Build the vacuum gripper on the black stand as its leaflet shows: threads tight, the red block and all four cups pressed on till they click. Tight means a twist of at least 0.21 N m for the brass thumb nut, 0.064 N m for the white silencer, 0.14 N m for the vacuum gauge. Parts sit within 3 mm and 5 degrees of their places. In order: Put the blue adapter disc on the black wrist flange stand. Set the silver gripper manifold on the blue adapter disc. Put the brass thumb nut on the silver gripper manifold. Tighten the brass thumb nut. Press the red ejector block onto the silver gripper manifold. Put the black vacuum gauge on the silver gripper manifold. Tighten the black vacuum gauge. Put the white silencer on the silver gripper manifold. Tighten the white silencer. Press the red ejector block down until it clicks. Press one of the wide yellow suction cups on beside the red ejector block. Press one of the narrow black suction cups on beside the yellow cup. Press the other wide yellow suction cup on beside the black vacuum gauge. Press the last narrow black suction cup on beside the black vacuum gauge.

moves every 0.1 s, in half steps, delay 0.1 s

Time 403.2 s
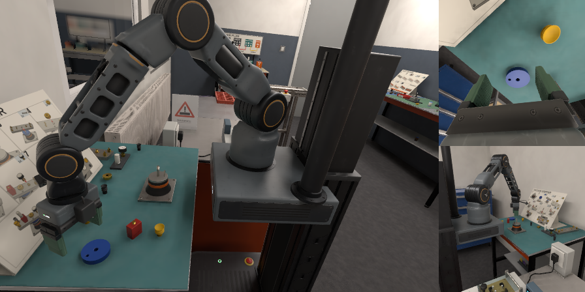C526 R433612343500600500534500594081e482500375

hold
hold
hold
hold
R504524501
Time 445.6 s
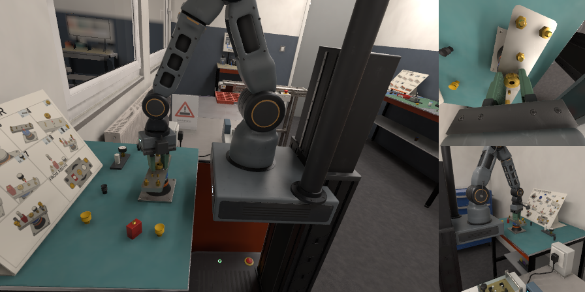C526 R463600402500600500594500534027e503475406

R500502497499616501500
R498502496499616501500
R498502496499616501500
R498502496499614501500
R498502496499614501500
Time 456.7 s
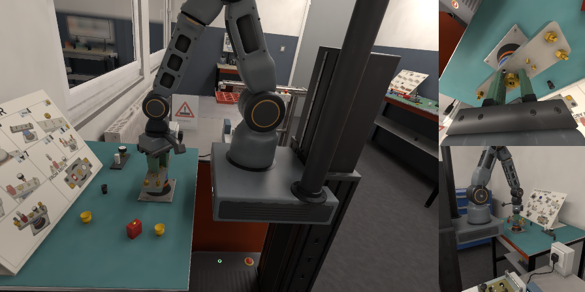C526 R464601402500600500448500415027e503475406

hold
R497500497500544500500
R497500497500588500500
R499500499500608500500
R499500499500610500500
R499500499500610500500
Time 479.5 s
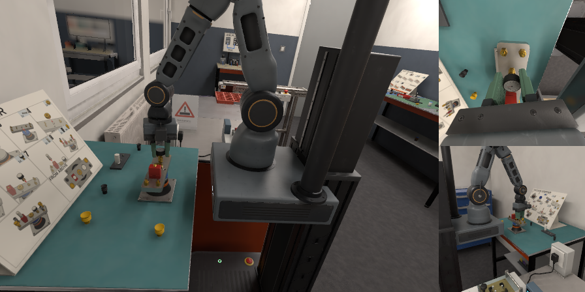C526 R463595413500600500598500519028e508473410

R499504499500606500500
R499504499500606500500
R499504499500608500500
R499504499500606500500
R499504499500606500500
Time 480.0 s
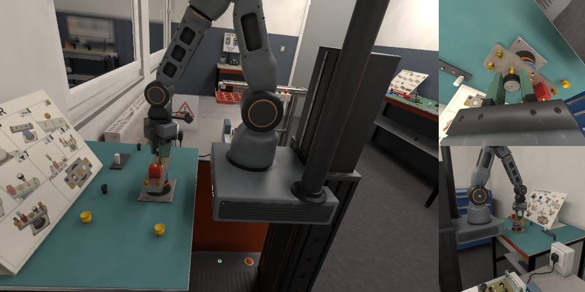C526 R463595413500600500572500431028e508473411

R499504499500602500510
R499504499500566500508
hold
hold
R499504499500494500500
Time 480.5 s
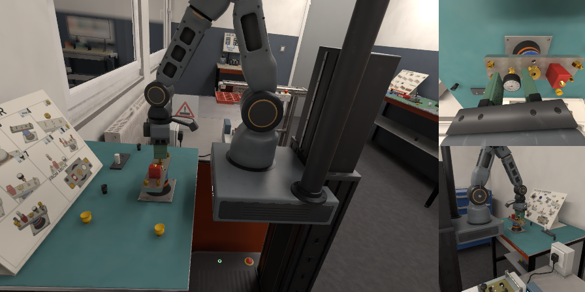C526 R463596412500600500523500403036e508474411

R500500500500456500500
R500498500500414500500
R500498500500394500500
R500500500500390500500
R500500500500388500500
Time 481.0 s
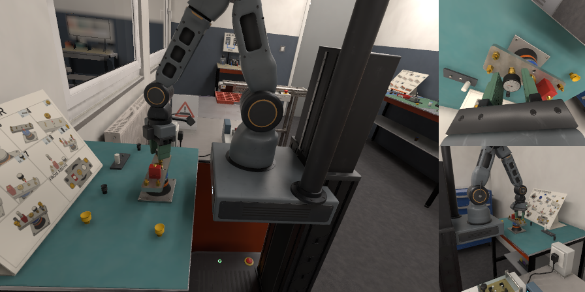C526 R463596412500600500581500442036e508473410

R499500501500390500500
R500500500500390500500
R500500500500390500500
R500500500500388500500
R500498500500388500500
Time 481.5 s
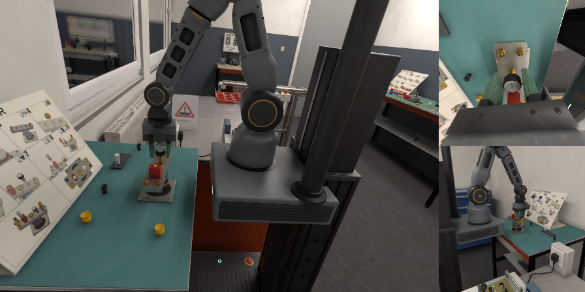C526 R463596412500600500593500537036e508473410

R500498500500390500500
R500500500500388500500
R500500500500388500500
R500500500500390500500
R500500500500390500500
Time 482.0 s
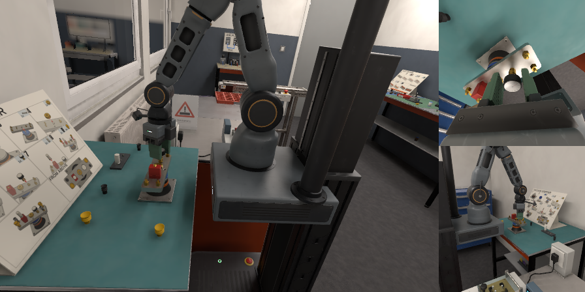C526 R463596412500600500518500598036e508473410

R500500500500390500500
R500500500500388500500
R501500501500388500500
R501500501500388500500
R500500500500390500500
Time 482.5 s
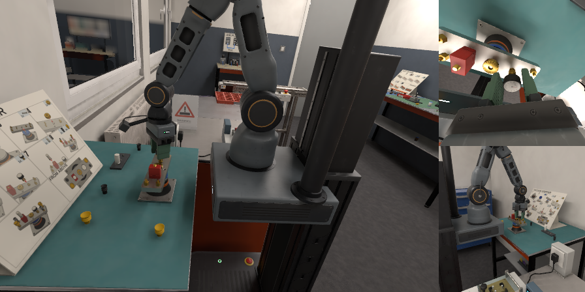C526 R463596412500600499434501575036e508473411

R500498500501388501500
R500498500501388501500
R500500500500390500500
R499500501500388500500
R499500501500388500500
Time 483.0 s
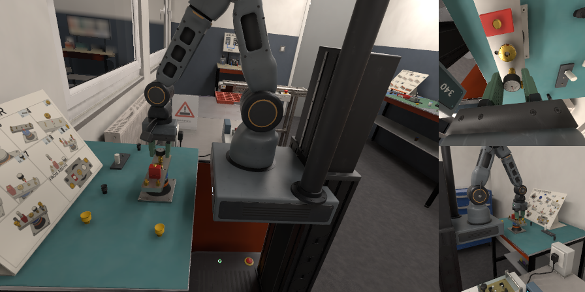C526 R463595413500600500403500474036e508473411

R500500500500390500500
R500500500500390500500
R500500500500394500464
R500500500500424500500
R500500500500456500500
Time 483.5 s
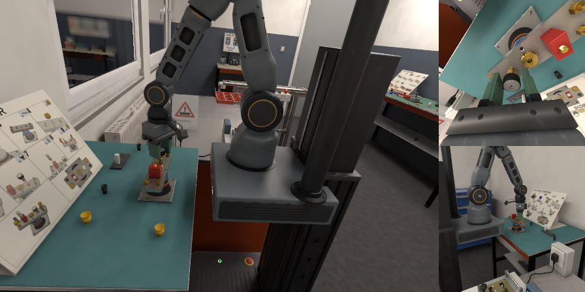C526 R463595413500600500461500408036e508473411

R500500500500480500500
hold
hold
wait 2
R500500500500546500500
R500500500500592500500
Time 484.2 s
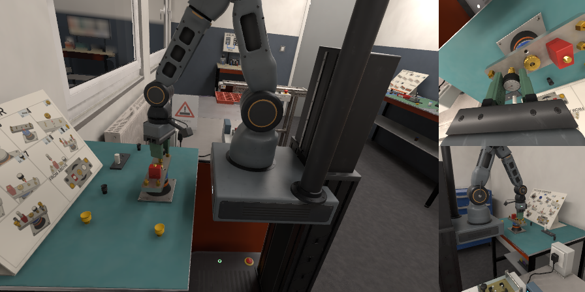C526 R463595413500600500467500406028e508473411

R500500500500612500500
R500500500500614500500
R499500499500614500500
R499500499500612500500
R499500499500614500500
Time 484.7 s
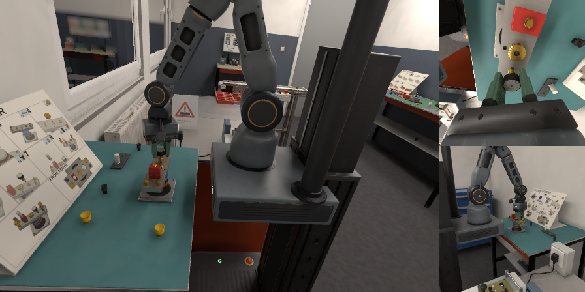C526 R463595413500600500405500468028e508473411

R499500499500614500500
R499500499500612500500
R499500499499612499500
R499500499499614499500
R499500499500612500500
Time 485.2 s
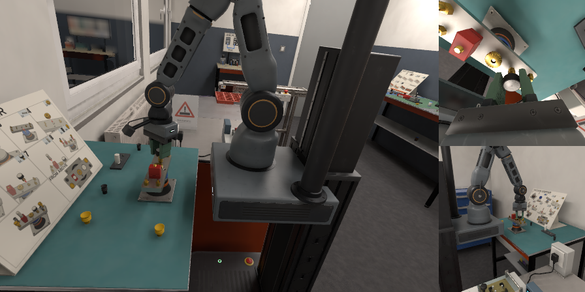C526 R463595413500600500424500565028e508473411

R499500499500612500500
R499500499499614499500
R497500500497612500500
R497500500499612501500
R497502500499614501500
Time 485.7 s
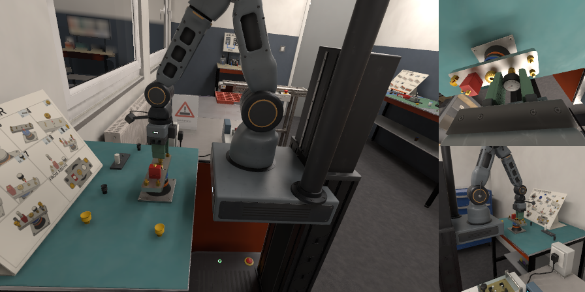C526 R463596413500600500515500599028e508473410

R497502500499614501500
R497502500499612501500
R497502500499612501500
R497502500499612501500
R499502501499614501500
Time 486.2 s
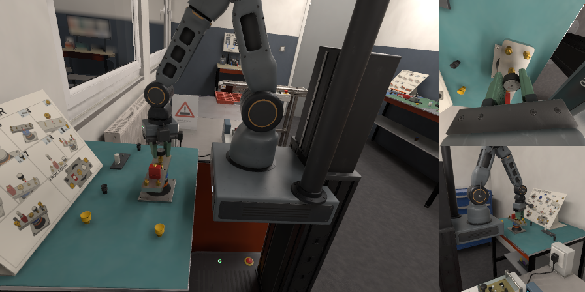C526 R463596412501600500596499529028e508473410

R499502501499616501500
R499502501499614501500
R499502501501614501500
R500502500501614501500
R500502500501612501500
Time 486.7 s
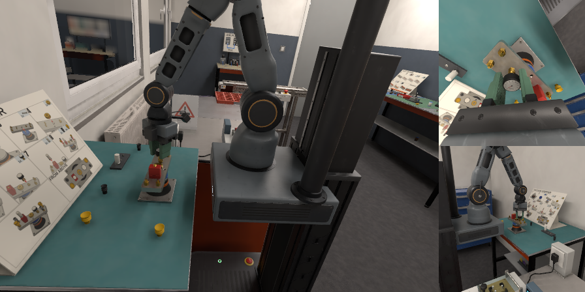C526 R463596412501600500573499432028e508473411

R500502500501604501510
R500502500501568501508
R500502500501526501500
hold
hold
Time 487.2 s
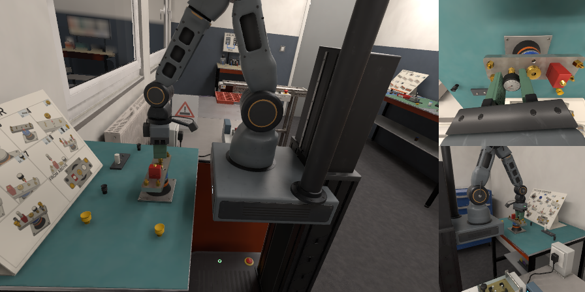C526 R463596413500600499522499402028e508473411

R500502500500500500500
R500500500500492500500
R500498500500456500500
R500500500500414500500
R500500500500394500500
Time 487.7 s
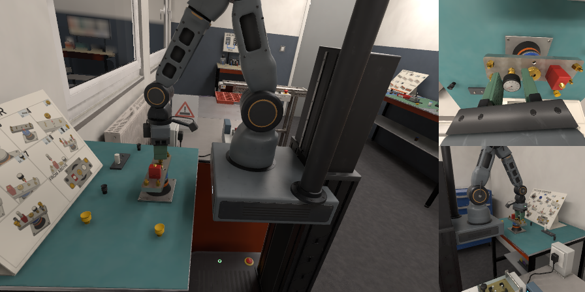C526 R463596412500600500542500409036e508474411

R500500500500390500500
R500498500500390500500
R500500500500390500500
R500500500500390500500
R500500500500388500500
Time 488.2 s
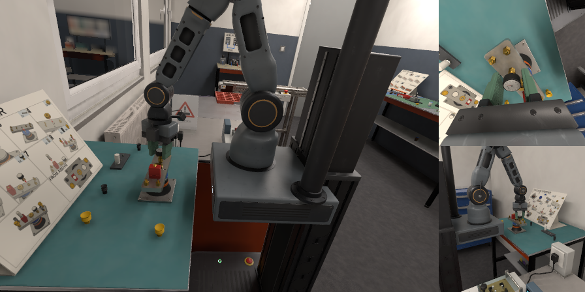C526 R463596412500600500597500476036e508473410

R500500500500388500500
R500500500500390500500
R500500500500390500500
R500500500500388500500
R499500501500390500500
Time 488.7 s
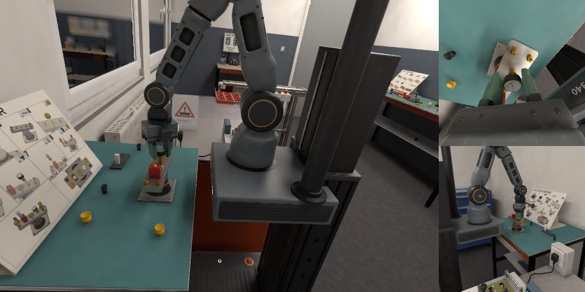C526 R463596412500600500564500576036e508473410

R499500501500390500500
R500500500500388500500
R500500500500388500500
R500498500500388500500
R500498500500390500500
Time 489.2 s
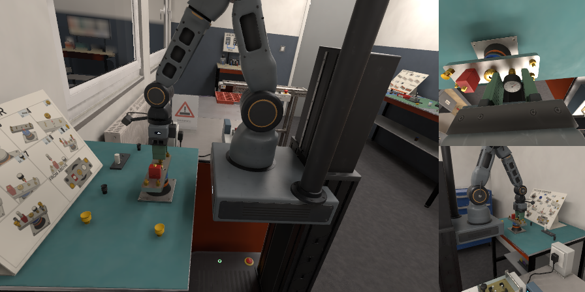C526 R463596412500600500470500595036e508473411

R500500500500388500500
R500500500500390500500
R500500500500390500500
R501500501500390500500
R501500501501388501500
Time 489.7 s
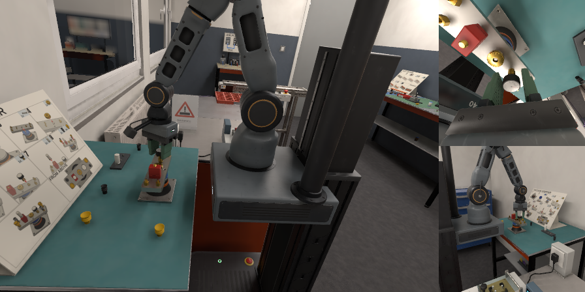C526 R463596412500600500403500526036e508473411

R500500500501388501500
R500500500500390500500
R500500500500390500500
R500500500500388500500
R500498500500394500464
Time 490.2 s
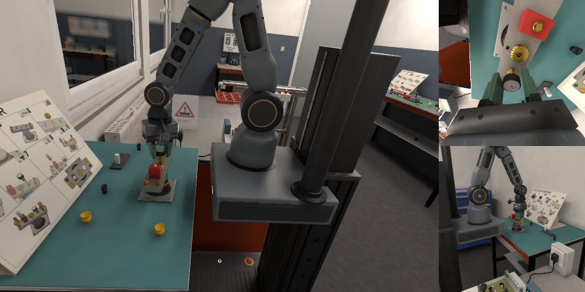C526 R463596413500600500427500432036e508473411

R500500500500424500500
R500500500500454500500
R500500500500480500500
R500500500500494500500
hold
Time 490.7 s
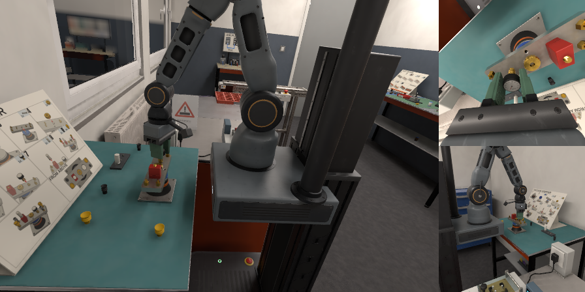C526 R463596413500600500468500405029e508473411

hold
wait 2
R499500499500546500500
R499500499500592500500
R499500499500612500500
R499500499500614500500
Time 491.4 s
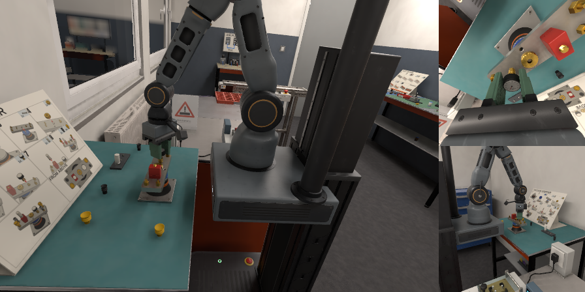C526 R463596413500600500433500426028e508473410

R499500499500614500500
R500500500500612500500
R499500499500614500500
R499500499500614500500
R500500500500612500500
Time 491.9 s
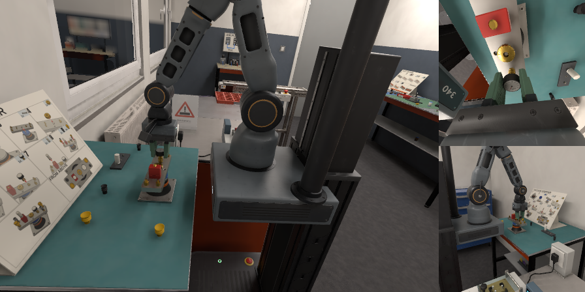C526 R463596413500600500400500509028e508473410

R500500500500612500500
R500500500500612500500
R500500500500612500500
R499500499500614500500
R499502499500614500500
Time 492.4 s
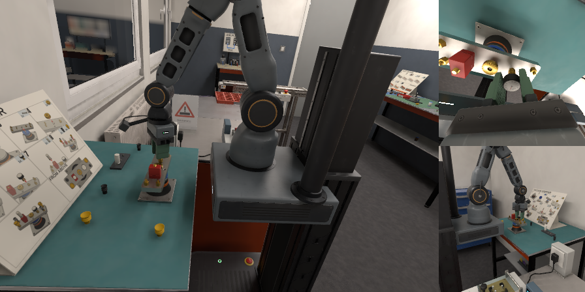C526 R463596413500600500465500594028e508473410

R499502499500612500500
R499502499500610500500
R500502500500614500500
R499502499500614500500
R499502499500614500500
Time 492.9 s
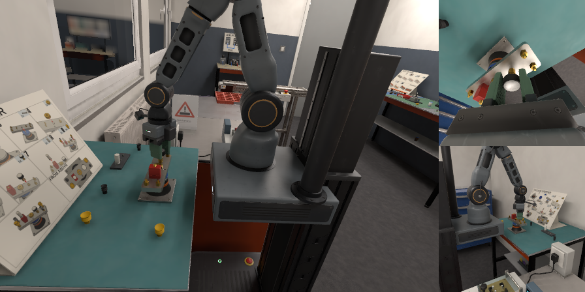C526 R463596413500600500562500578028e508474410

R499502499500614500500
R499502499500614500500
R499502499500614500500
R499502499500612500500
R499502499500610500500
